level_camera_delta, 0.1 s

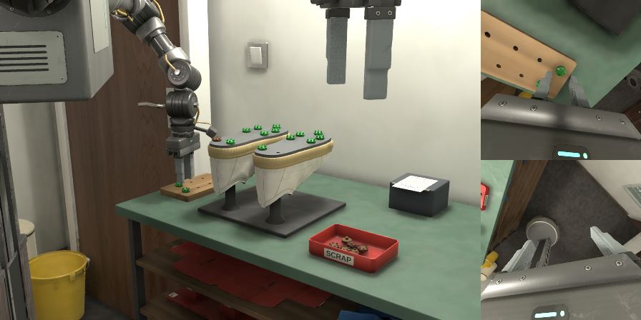R 118 68 562, 0 100 0, 13 0 -99, 110. L -166 444 1449, 0 100 0, -43 0 -90, 34. Camera 508, 0 26 96, 100 2 0

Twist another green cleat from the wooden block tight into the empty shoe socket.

R500500499 L500503499500500500500
